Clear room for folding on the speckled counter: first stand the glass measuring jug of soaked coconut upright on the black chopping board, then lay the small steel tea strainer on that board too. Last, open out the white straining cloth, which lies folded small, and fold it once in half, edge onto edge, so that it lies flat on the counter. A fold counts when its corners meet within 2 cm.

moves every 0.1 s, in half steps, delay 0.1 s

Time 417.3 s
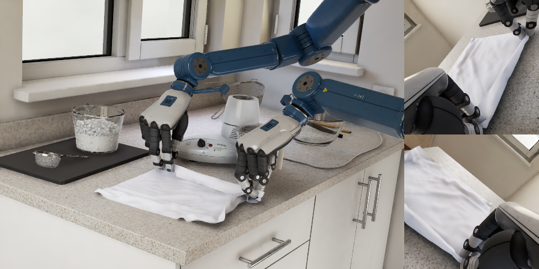C515 R487630664500600500447501415000t521556678i534572678m509572679r485561580l469559572e589550751 L542630624500600500592500540000t521445678i534429678m509427679r486439579l469440572e644565548

hold
hold
hold
hold
hold
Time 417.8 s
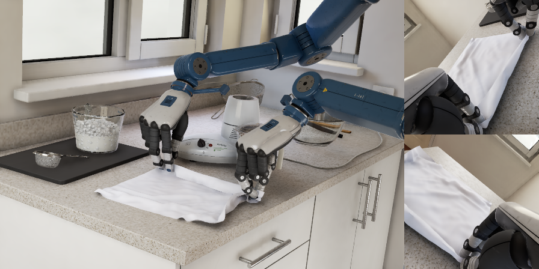C515 R487630664500600500447501415000t521556678i534572678m509572679r485561580l469559572e589550751 L542630624500600500592500540000t521445678i534429678m509427679r486439579l469440572e644565548

hold
hold
hold
hold
hold
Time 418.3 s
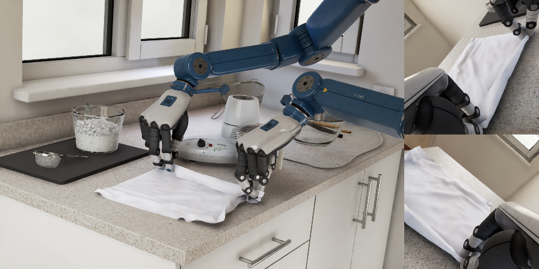C515 R487630664500600500447501415000t521556678i534572678m509572679r485561580l469559572e589550751 L542630624500600500592500540000t521445678i534429678m509427679r486439579l469440572e644565548

hold
hold
hold
hold
Rt501514496m500493497 Lt501486496m500507497
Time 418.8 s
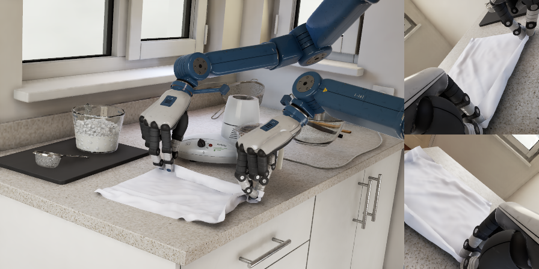C515 R487630664500600500447501415000t521556678i534572678m509572679r485561580l469559572e589550751 L542630624500600500592500540000t521445678i534429678m509427679r486439579l469440572e644565548

Rt501507497i500502500m500499498r500499502l501499502 Lt501493497i499499500m500501498r500501502l501501502
Rt500495498i500512500m500511499r501496505l501498505 Lt501505499i500488501m500489499r500502505l501503506
Rt500486498i500518500m500519499r500497512l502496508 Lt500513499i501483500m500482499r500505510l502504508
Rt500484500i500518501m500517500l501498509 Lt500515500i500481500m500483500r500503511l501502509
Ri500509500r500500506l500499506 Lt500509500i500488499l500501506
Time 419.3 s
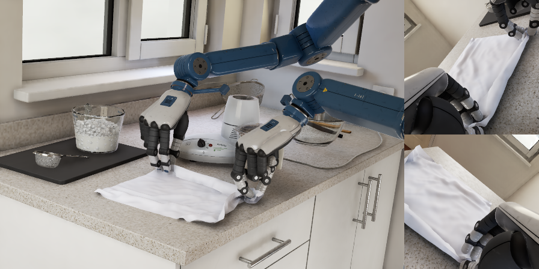C515 R487630664500600500447501415018t522547676i534586678m509587678r486557589l470556579e589550751 L542630624500600500592500540017t521454677i534416679m509413678r486443588l470444580e644565548

Rr500500503 Lr500500503
Rl500500502 Lr500500502l500500501
Lr500500501
hold
R504494499
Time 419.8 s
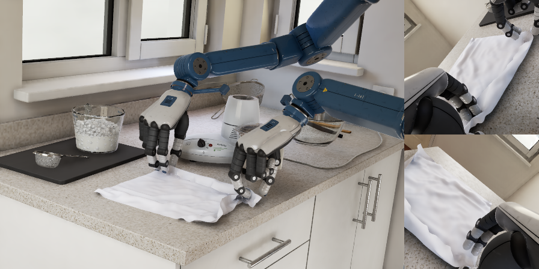C515 R487630664500600500447501415030t522541677i534592678m509592678r486557594l469555585e589550751 L542630624500600500592500540030t521459677i534408678m509408678r486443594l470445584e644565548

R504476501
R508458500 L504496501
R516456482500492500500 L506484500
R524466457502482500500 L507472502e502506508
R530480431506472499500 L507464504e501506510
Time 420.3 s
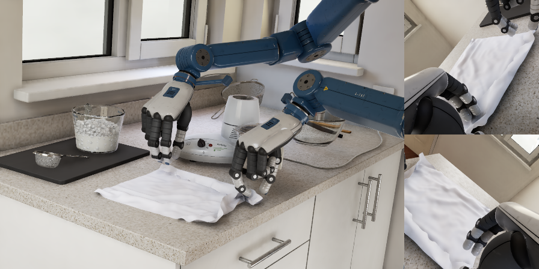C515 R489623661500600500451500413030t522541677i534592678m509592678r486557594l469556585e589548753 L543628624500600500592500539030t521459677i534408678m509408678r486443594l470444584e644565548

R534494415508468498500 L509464504
R537500408506466499500 L509466504
R538500408505466497500 L507472502
R541496409505466497500 L505482503
R541494409503466497500 L505492503
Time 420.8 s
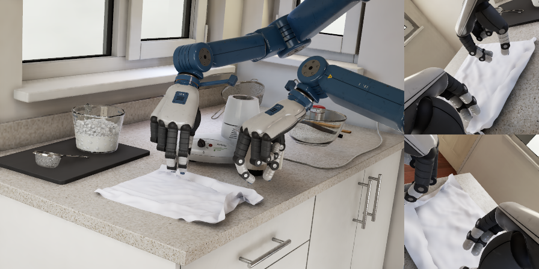C515 R497622639500600508479508403030t522541677i534592678m509592678r486557594l469556585e572545748 L544620625500600500592500540030t521459677i534408678m509408678r486443594l470444584e644565548

R541496409504466499500
R538500414504466499500
R530510432501474498500
R522522455500484498500
R513532478498492499500
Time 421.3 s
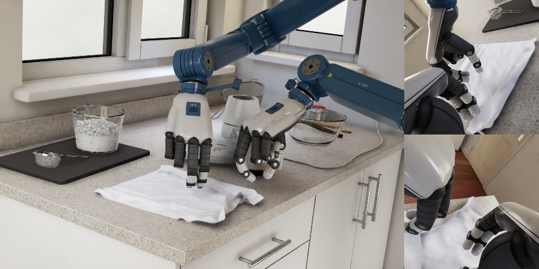C515 R506624618499599513507513401030t522541677i534592678m509592678r486557594l469556585e551543737 L544620625500600500592500540030t521459677i534408678m509408678r486443594l470444584e644565548

R507534494
R504530501
R502522501
R502510500
hold
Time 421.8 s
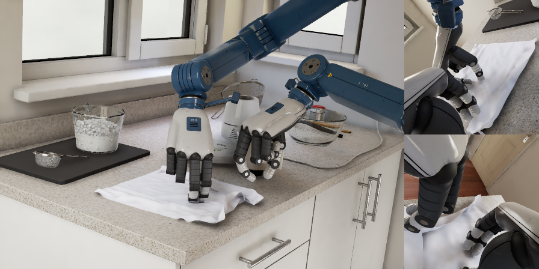C515 R507632616499599512509512401030t522541677i534591678m509592678r486557594l469556585e550546733 L545620625500600500592500540030t521459677i534408678m509408678r486443594l470444584e644565548

Ri500501500
hold
Ri500502501
Ri500503501
hold
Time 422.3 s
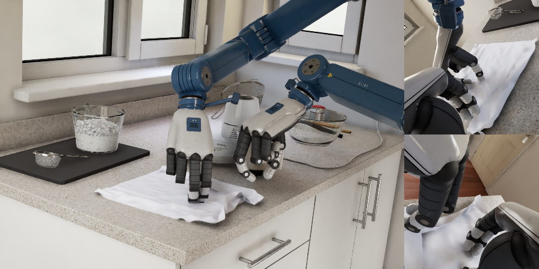C515 R507632616499599512509512401029t522541677i533591678m509592678r486557594l469556585e550547733 L544620625500600500592500540030t521459677i534408678m509408678r486443594l470444584e644565548

hold
Ri501503501
hold
Ri501504501
R502488501t500498500i500506501m500502500 Lt500502500i500498500m500498500
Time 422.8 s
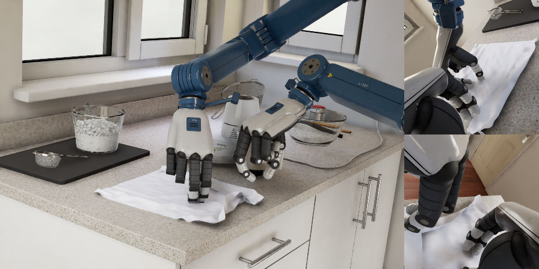C515 R507632616499599512509512401030t522541677i534591678m509592678r486557594l469556585e550547733 L544620625500600500592500540030t521459677i534408678m509408678r486443594l470444584e644565548

R500466502i500507501
R482456502500508500500i500502500
R451464502498520500500i500498499
R426478500496530501500 L497496488500498500500e503506505
R413488499494534501500 L485498467500492500500e511514510
